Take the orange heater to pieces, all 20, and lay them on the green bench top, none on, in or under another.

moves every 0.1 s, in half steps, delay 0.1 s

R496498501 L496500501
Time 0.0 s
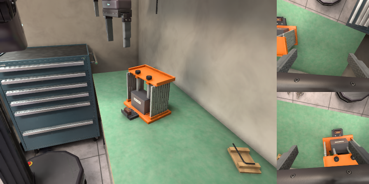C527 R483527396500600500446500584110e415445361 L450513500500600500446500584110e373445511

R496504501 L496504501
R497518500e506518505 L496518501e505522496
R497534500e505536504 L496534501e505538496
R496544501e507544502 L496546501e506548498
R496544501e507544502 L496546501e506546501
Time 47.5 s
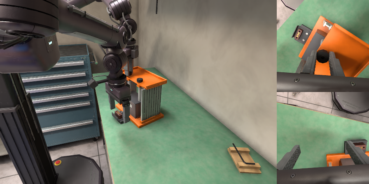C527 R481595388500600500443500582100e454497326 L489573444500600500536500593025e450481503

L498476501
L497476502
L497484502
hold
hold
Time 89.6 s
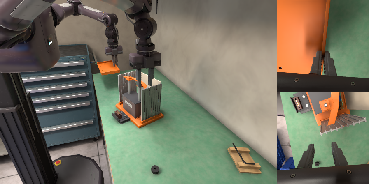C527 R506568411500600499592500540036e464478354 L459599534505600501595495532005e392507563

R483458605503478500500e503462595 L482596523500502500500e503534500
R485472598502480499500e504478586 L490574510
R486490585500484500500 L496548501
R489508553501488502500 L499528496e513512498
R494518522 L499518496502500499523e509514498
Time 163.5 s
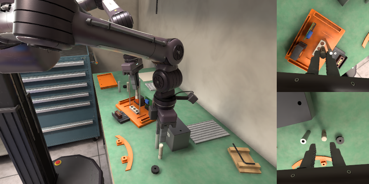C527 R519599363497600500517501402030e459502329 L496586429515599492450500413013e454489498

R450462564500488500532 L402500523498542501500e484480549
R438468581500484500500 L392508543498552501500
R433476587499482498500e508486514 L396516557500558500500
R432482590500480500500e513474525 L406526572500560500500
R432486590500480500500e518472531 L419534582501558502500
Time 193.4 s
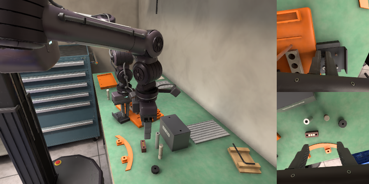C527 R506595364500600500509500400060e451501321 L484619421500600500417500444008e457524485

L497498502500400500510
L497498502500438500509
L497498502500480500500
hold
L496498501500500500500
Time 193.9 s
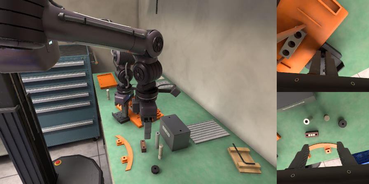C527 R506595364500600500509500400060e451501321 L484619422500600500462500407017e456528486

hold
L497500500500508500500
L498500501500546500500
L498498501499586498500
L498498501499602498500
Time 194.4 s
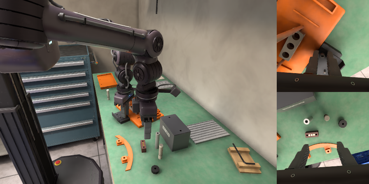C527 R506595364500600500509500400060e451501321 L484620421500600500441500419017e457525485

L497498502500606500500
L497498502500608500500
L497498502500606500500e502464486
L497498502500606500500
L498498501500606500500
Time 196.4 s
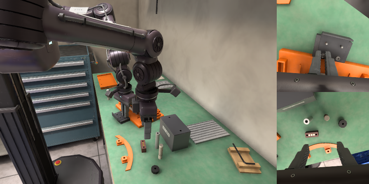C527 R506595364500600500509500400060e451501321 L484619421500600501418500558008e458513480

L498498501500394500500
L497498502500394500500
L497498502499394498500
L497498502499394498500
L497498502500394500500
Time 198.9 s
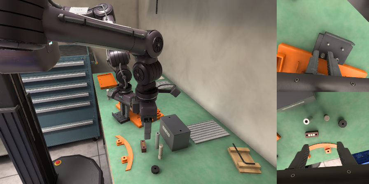C527 R506595364500600500509500400060e451502321 L484619421500600500437500578017e457507477

L498500501500562500500
hold
L497498502500502500500
hold
hold
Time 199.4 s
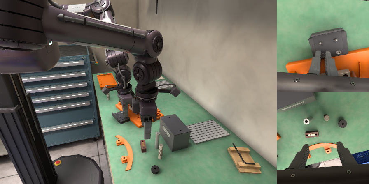C527 R506595364500600500509500400060e451502321 L484620421500600500470500595009e457504476

L497498502500492500500
L497498502500454500500
L497498502500414500500
L498498501500396500500
L498498501500394500500
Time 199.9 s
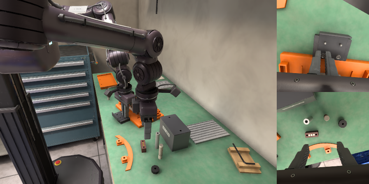C527 R506595364500600500509500400060e451502321 L484620421500600501425500566009e458509479

L498498501499394498500
L498498501499394498500
L498498501500394500500
L498498501500394500500
L498498501499394498500
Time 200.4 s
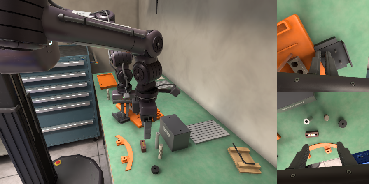C527 R506595364500600500509500400060e451502321 L484619421500600501404500471009e458519483

L498498501499394498500
L498498501500394500500
L498498501500400500510
L498498501499438498508
hold
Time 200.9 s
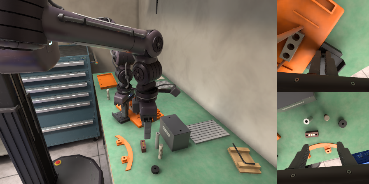C527 R506595364500600500509500400060e451502321 L484619421500600500461500408009e457526485

L498498501500498500500
L496498501
hold
hold
hold
L497498502500544500500
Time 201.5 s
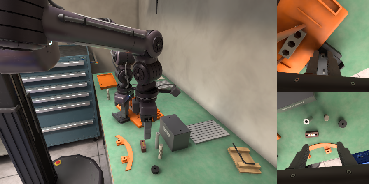C527 R506595364500600500509500400060e451502321 L484619421500600500462500408017e457526485

L498498501500590500500
L498498501500606500500
L497498502500606500500
L497498502499606498500
L498498501499606498500
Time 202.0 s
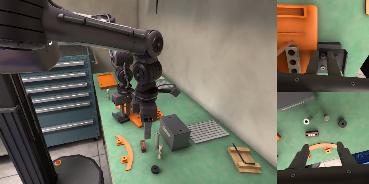C527 R506595364500600500509500400060e451502321 L484619421500600500406500467017e458519483

L498498501500608500500
L497498502500608500500
L496498501500606500500
L498498501500606500500
L498498501500606500500
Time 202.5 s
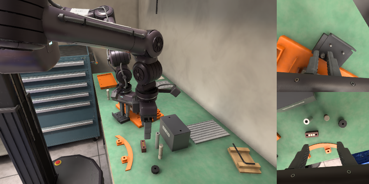C527 R506595364500600500509500400060e451502321 L484619421500600500422500563017e458509479

L497498502500598500483
L497498502500562500500
hold
hold
hold
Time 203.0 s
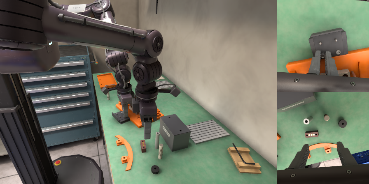C527 R506595364500600500509500400060e451502321 L484619421500600500470500595009e457505476

hold
L498500501500492500500
L498500501500456500500
L498500501500416500500
L498500501498396501500
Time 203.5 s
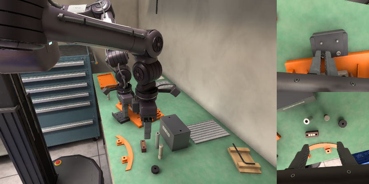C527 R506595364500600500509500400060e451502321 L484619421500600500448500586008e457508478

L498500501500392500500
L498500501500392500500
L497500502499394498500
L497500502499394498500
L497500502500394500500
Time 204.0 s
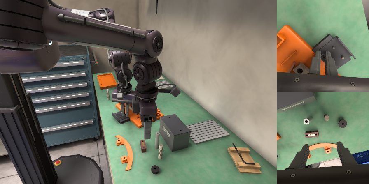C527 R506595364500600500509500400060e451502321 L484619421500600500400500501008e458518483

L497500502500394500500
L497500502500394500500
L497500502500394500500
L497500502500400500510
L497500502500438500509
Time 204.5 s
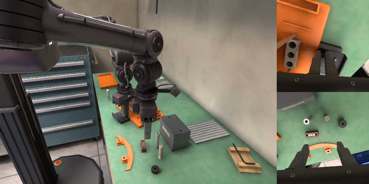C527 R506595364500600500509500400060e451502321 L484619421500600500446500416008e457526485

L497500502500478500500
hold
hold
hold
L497498500500508500500
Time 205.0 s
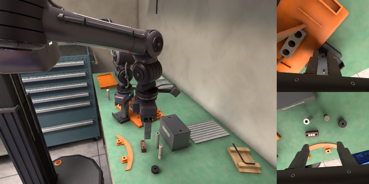C527 R506595364500600500509500400060e451502321 L484619422500600500463500407017e457527486

L497498500500546500500
L498498501500586500500
L497496502500604500500e503466490
L496496501499606498500
L498498501499606498500
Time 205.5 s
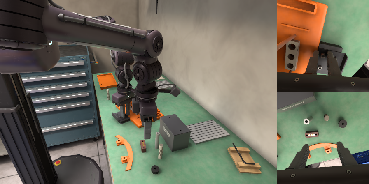C527 R506595364500600500509500400060e451501321 L484619421500600500414500448017e458520484

L498500501500608500500
L497498502500608500500
L497498502498606501500
L498498501498606501500
L497498500500606500500
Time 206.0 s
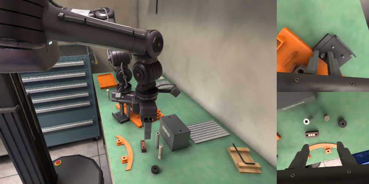C527 R506595364500600500509500400060e451501321 L484619421500600500411500546017e458511480

L497498502500606500500
L497498502500600500483
L498498501500562500500
hold
hold
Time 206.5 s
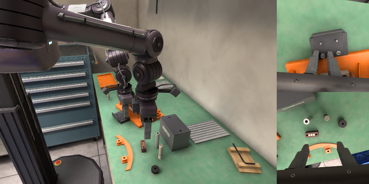C527 R506595364500600500509500400060e451501321 L484619421500600500470500595014e457505476

hold
hold
L497498502500492500500
L497498502500456500500
L497498502500414500500
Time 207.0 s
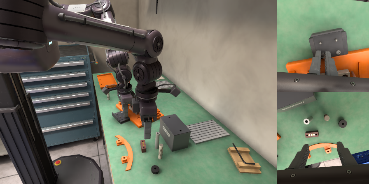C527 R506595364500600500509500400060e451501321 L484619421500600500463500593008e457506477

L497498502500396500500
L497498502500394500500
L497498502500394500500
L497498502500394500500
L497498502500394500500
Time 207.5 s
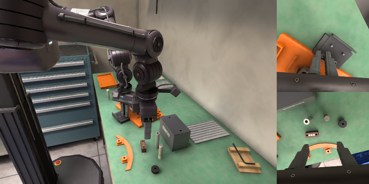C527 R506595364500600500509500400060e451501321 L484619421500600500402500521008e458516482

L497498502502394499500
L497498502502394499500
L497498502500394500500
L497498502500392500500
L497498502500400500510
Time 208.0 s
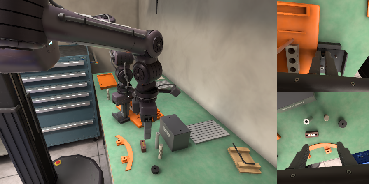C527 R506595364500600500509500400060e451501321 L484619421500600500431500428008e457525485

L497498502500438500509
hold
hold
L498498501499508498500
L498498501499546498500
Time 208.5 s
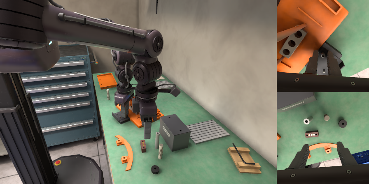C527 R506595364500600500509500400060e451501321 L484619422500600500462500408018e457527486

L498500501500586500500
L497498500500604500500
L497498500500606500500
L496498501500606500500
L497498502500606500500
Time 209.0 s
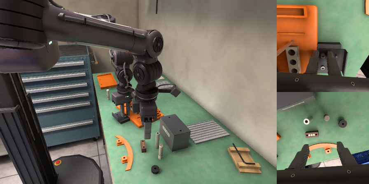C527 R506595364500600500509500400060e451501321 L484619421500600500406500467017e458519483

L498498504500608500500
L497498502500608500500
L498498501500606500500
L498498501498606501500
L497498502498606501500
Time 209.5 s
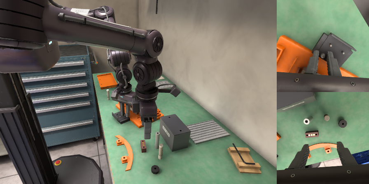C527 R506595364500600500509500400060e451501321 L484619421500600500422500563017e458510479

L497498502500598500483
L497498502500560500500
L497498500500522500500
L498498501
hold
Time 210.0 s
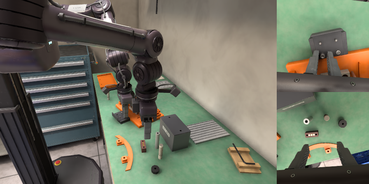C527 R506595364500600500509500400060e451501321 L484619421500600500470500595010e457505476

hold
hold
hold
L498498501500454500500
L498498501500410500500
L498498501500394500500
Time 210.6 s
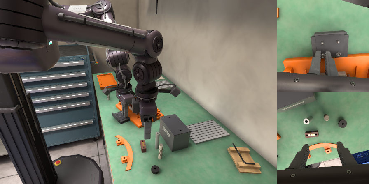C527 R506595364500600500509500400060e451501321 L484619421500600500440500580009e458509478

L497498502500394500500
L497498502499394498500
L497498502500394500500
L497500502500394500500
L497500502500394500500
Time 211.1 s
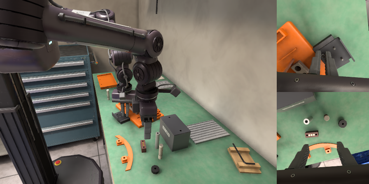C527 R506595364500600500509500400060e451501321 L484619421500600500400500491009e458518483

L497500502500394500500
L497500502500394500500
L497498502500392500500
L497498502500400500500
L497492502502438499500e499504496
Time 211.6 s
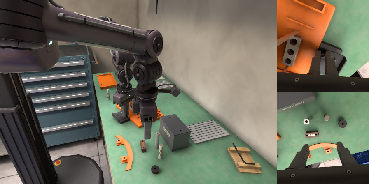C527 R506595364500600500509500400060e451501321 L484619421500600500454500411009e457527486

L497484502e502486493
L496480501500498500500e504478492
L497480500e504478495
L498488501
hold
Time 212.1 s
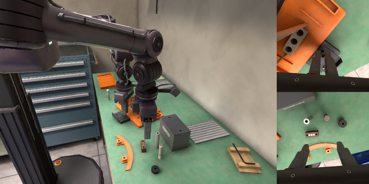C527 R506595364500600500509500400060e451501321 L484615421500600500462500407009e458522486

hold
L497498502
L497494502
L495480504e504480495
L494460505e504456499
